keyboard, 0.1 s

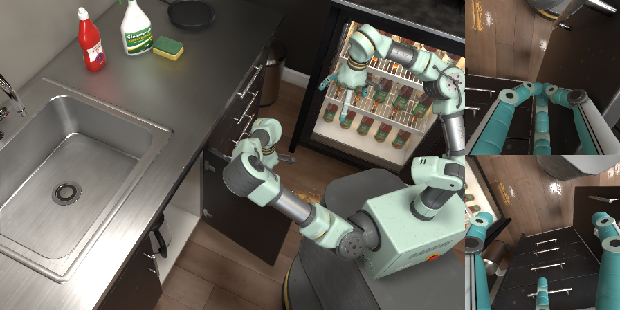R 428 981 943, 0 100 0, -94 0 -34, 142, tips 0 -82 147, 71 41 147, -71 41 147. L 194 1244 799, 9 99 -8, 25 -10 -96, 0, tips 0 5 146, 6 -3 147, -4 -4 147. Camera 1921, 5 81 58, 100 -7 0

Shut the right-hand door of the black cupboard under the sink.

L> a7 f1 s11 k2 e1 j1 z34
